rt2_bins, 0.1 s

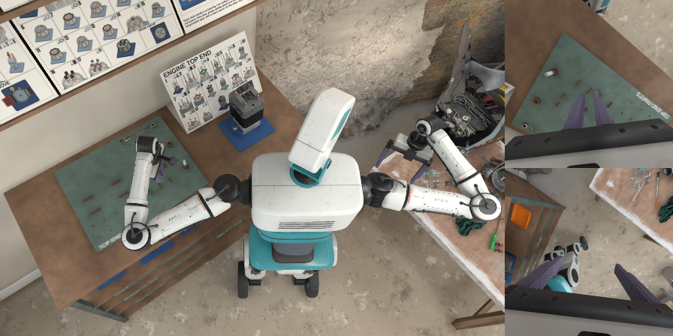R 196 -388 179, -18 10 -98, -50 -87 0, 128. L 209 519 119, 3 4 -100, -98 18 -2, 20. Base. Camera -430 190 1465, 45 -2 -89, -1 -100 2

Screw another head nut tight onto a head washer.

0 128 128 128 128 128 128 0 122 134 122 125 130 129 215 128 128 128
